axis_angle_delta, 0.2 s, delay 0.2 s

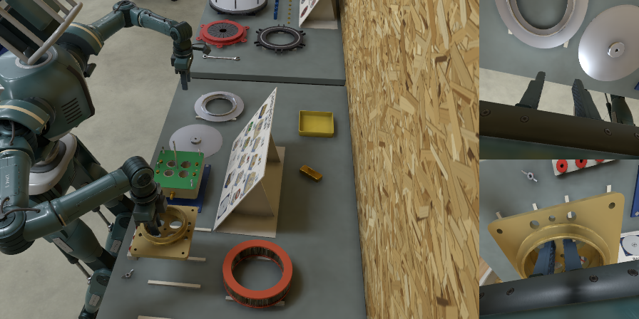R 422 -339 998, 8 0 -100, 0 100 0, 14. L 373 360 982, 0 0 -100, 0 -100 0, 43. Base. Camera 743 -1135 2019, -8 72 -68, 99 10 -1

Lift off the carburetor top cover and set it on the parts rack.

right position: 1.0 -6.4 -3.3; rotation: -0.31 -0.88 -0.36 0.5; gripper: 0.0
left position: 0.0 0.0 0.0
base: 0.0 0.0 0.0
